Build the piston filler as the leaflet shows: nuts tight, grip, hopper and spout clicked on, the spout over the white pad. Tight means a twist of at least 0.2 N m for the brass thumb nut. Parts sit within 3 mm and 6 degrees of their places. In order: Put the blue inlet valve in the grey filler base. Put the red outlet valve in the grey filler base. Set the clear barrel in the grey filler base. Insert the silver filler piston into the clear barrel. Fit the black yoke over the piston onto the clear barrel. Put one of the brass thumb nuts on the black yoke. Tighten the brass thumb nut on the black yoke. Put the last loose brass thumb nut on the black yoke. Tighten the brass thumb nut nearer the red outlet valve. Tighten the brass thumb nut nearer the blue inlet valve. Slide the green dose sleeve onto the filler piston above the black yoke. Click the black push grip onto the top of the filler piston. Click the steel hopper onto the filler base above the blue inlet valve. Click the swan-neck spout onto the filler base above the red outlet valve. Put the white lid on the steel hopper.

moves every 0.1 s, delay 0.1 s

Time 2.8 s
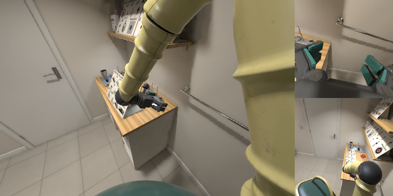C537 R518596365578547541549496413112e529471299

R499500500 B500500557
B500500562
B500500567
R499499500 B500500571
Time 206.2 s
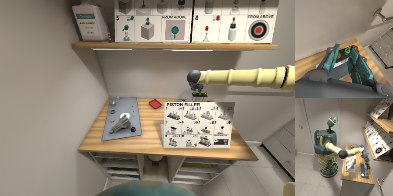C537 R594604416551568554572501431034e650533307

R437501489498495501500
R437500489498494501500
R435500488499493501497
R433501488499493501500
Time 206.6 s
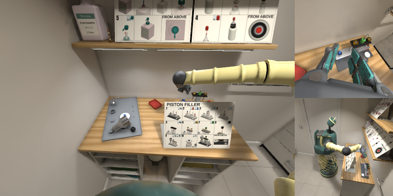C537 R567604411545569557578500438039e638528318

R433502488499492501500
R435504487499491500500
R436506485500490500500e466497524
R437509482500488500500
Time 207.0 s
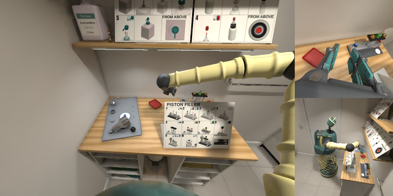C537 R539606405537569561586500448036e622524329

R439511479501486500500
R441511475502484500503
R445512471504481499500
R448516467505478499500
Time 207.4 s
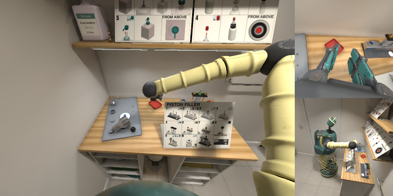C537 R514611395523567571595500470039e609524336

R451522463506476499500
R456525461507474500500
R460527458509471500500
R464529456510470501500
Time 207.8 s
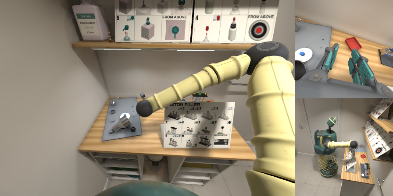C537 R494621378494558581600499507039e601528342

R467531454510469503500
R470530456509469504500
R473529459509471505500
R480525468507478504500
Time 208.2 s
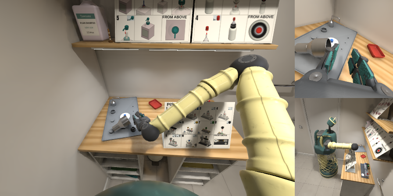C537 R480634359457546578587500549039e601542347

R488520480504486503500
R494513490502492502500
R498507495501496501500
R499504498
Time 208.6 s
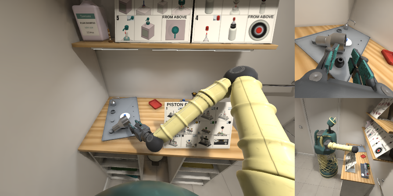C537 R477640353445541573580500561039e602550349

R499502500500499500500
hold
hold
hold
